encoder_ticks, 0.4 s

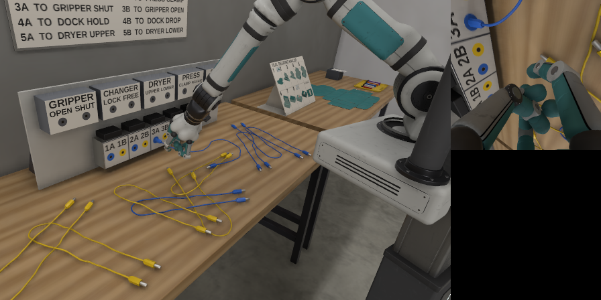R joints -34 48 100 -87 8 -26, 631 348 100, 50 18 -85, -74 60 -31, 32, tips 0 29 98, 15 -5 147, 16 22 108, -10 13 147, 14 5 119. Torso joints 784. Base. Camera -252 791 593, 71 -54 -45, -57 -82 9
1659,2597,3184,1053,2135,1752,32,0,29,98,15,-5,147,16,22,108,-10,13,147,14,5,119,784,0,0,2048

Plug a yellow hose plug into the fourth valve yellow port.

1559,2626,3161,1270,2305,1666,31,0,28,100,15,-5,147,16,22,108,-10,13,147,16,5,116,784,0,0,2048
